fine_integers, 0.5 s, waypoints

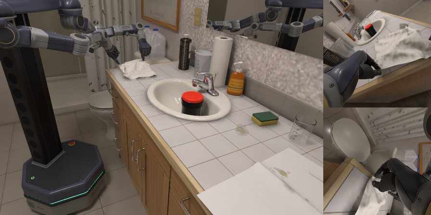R 207 452 846, 51 22 -83, -60 79 -16, 6, tips 13 32 124, 16 62 125, 6 44 71, -10 40 62, -21 39 57. L 344 587 851, 6 -16 -98, -73 66 -15, 0, tips 14 -42 126, 18 -53 126, 7 -45 63, -10 -43 56, -22 -42 51. Camera 967 -859 1324, -27 83 -49, 94 33 3
20735,45245,84557,-8707,23962,439,624,1334,3176,12449,1565,6222,12492,639,4376,7128,-967,3961,6235,-2119,3939,5748,34350,58700,85061,12529,-28561,2731,0,1361,-4171,12556,1772,-5312,12617,652,-4470,6270,-998,-4256,5581,-2185,-4170,5102

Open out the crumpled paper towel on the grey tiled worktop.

20220,45029,85478,-8602,23998,455,1493,1546,2496,12428,1485,6716,12527,641,4360,7394,-965,4033,6537,-2113,3892,5913,34296,58712,84862,12525,-28586,3159,0,1611,-6122,11860,1939,-3432,11834,653,-4472,6261,-1017,-4254,5571,-2146,-4170,5104
